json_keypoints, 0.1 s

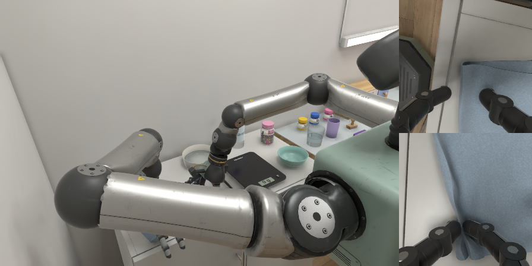R 502 197 829, 3 34 -94, 99 12 8, 0, tips 0 -13 145, 23 87 141, 0 4 148, -23 87 141. L 452 383 831, -1 -1 -100, 99 13 -1, 29, tips 0 24 145, 23 -97 134, 0 -23 147, -23 -97 134. Camera -175 542 1510, 78 -39 -49, -48 -88 -5
{"right": {"points": [498.2, 156.1, 941.9, 492.3, 196.1, 828.5, 512.1, 198.5, 830.1], "thumb": [0.0, -12.8, 145.1], "index": [23.0, 87.2, 141.1], "middle": [0.0, 4.0, 148.4], "ring": [-23.0, 87.2, 141.1]}, "left": {"points": [452.9, 383.6, 951.2, 476.1, 386.2, 831.0, 427.8, 379.7, 831.4], "thumb": [0.0, 23.7, 144.8], "index": [23.0, -96.7, 133.6], "middle": [0.0, -22.7, 146.7], "ring": [-23.0, -96.7, 133.7]}}

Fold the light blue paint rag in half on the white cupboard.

{"right": {"points": [498.1, 156.3, 941.7, 492.0, 196.4, 828.3, 511.8, 198.8, 829.9], "thumb": [0.0, 5.7, 136.4], "index": [23.0, 87.1, 141.2], "middle": [0.0, -25.2, 130.3], "ring": [-23.0, 87.1, 141.2]}, "left": {"points": [457.9, 383.8, 953.1, 481.2, 386.4, 832.4, 428.3, 379.4, 833.8], "thumb": [0.0, 26.9, 145.3], "index": [23.0, -102.5, 130.0], "middle": [0.0, -24.7, 146.7], "ring": [-23.0, -102.5, 130.0]}}
